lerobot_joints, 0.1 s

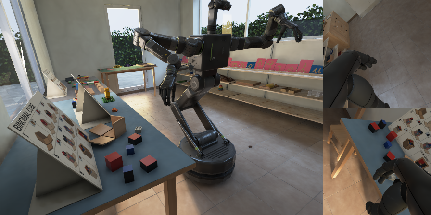R joints 58 116 -81 132 42 -60 100, 253 -541 866, 0 0 -100, 51 -86 0, 47, tips 15 16 124, 23 77 125, 7 77 126, -10 40 66, -21 39 59. L joints 87 77 -38 123 86 -102 42, 375 342 1128, 0 0 -100, -100 0 0, 96, tips 15 12 123, 21 -106 124, 4 -106 125, -13 -107 122, -28 -104 102. Torso joints 252. Base. Camera 964 -1009 1146, -81 47 -34, 52 85 -6
{"right_j1.pos": 57.6, "right_j2.pos": 116.3, "right_j3.pos": -81.4, "right_j4.pos": 132.4, "right_j5.pos": 42.3, "right_j6.pos": -60.4, "right_j7.pos": 99.8, "right_grip.pos": 49, "right_thumb_x.pos": 14.6, "right_thumb_y.pos": 15.7, "right_thumb_z.pos": 124.0, "right_index_x.pos": 23.5, "right_index_y.pos": 77.3, "right_index_z.pos": 125.3, "right_middle_x.pos": 6.5, "right_middle_y.pos": 77.4, "right_middle_z.pos": 125.6, "right_ring_x.pos": -10.3, "right_ring_y.pos": 39.9, "right_ring_z.pos": 66.1, "right_little_x.pos": -21.2, "right_little_y.pos": 39.1, "right_little_z.pos": 59.4, "left_j1.pos": 86.5, "left_j2.pos": 76.5, "left_j3.pos": -37.9, "left_j4.pos": 123.3, "left_j5.pos": 86.2, "left_j6.pos": -101.8, "left_j7.pos": 41.9, "left_grip.pos": 100, "left_thumb_x.pos": 15.0, "left_thumb_y.pos": 12.0, "left_thumb_z.pos": 123.1, "left_index_x.pos": 21.1, "left_index_y.pos": -105.7, "left_index_z.pos": 124.2, "left_middle_x.pos": 4.0, "left_middle_y.pos": -106.2, "left_middle_z.pos": 125.3, "left_ring_x.pos": -12.5, "left_ring_y.pos": -106.9, "left_ring_z.pos": 121.5, "left_little_x.pos": -28.1, "left_little_y.pos": -104.4, "left_little_z.pos": 102.2, "t1.pos": 252.0, "forward.pos": 0.0, "left.pos": 0.0, "turn_left.pos": 0.0}

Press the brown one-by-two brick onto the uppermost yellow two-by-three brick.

{"right_j1.pos": 57.6, "right_j2.pos": 116.3, "right_j3.pos": -81.4, "right_j4.pos": 132.3, "right_j5.pos": 42.3, "right_j6.pos": -60.4, "right_j7.pos": 99.8, "right_grip.pos": 48, "right_thumb_x.pos": 14.5, "right_thumb_y.pos": 15.8, "right_thumb_z.pos": 124.0, "right_index_x.pos": 23.8, "right_index_y.pos": 77.4, "right_index_z.pos": 125.6, "right_middle_x.pos": 6.5, "right_middle_y.pos": 77.5, "right_middle_z.pos": 125.6, "right_ring_x.pos": -10.3, "right_ring_y.pos": 39.9, "right_ring_z.pos": 65.9, "right_little_x.pos": -20.7, "right_little_y.pos": 39.1, "right_little_z.pos": 59.6, "left_j1.pos": 86.6, "left_j2.pos": 76.3, "left_j3.pos": -38.0, "left_j4.pos": 123.2, "left_j5.pos": 86.1, "left_j6.pos": -101.9, "left_j7.pos": 41.8, "left_grip.pos": 100, "left_thumb_x.pos": 15.0, "left_thumb_y.pos": 12.0, "left_thumb_z.pos": 123.1, "left_index_x.pos": 21.1, "left_index_y.pos": -105.7, "left_index_z.pos": 124.2, "left_middle_x.pos": 4.0, "left_middle_y.pos": -106.2, "left_middle_z.pos": 125.3, "left_ring_x.pos": -12.6, "left_ring_y.pos": -106.9, "left_ring_z.pos": 121.5, "left_little_x.pos": -28.2, "left_little_y.pos": -104.4, "left_little_z.pos": 102.2, "t1.pos": 251.9, "forward.pos": -15.9, "left.pos": 9.0, "turn_left.pos": 3.6}
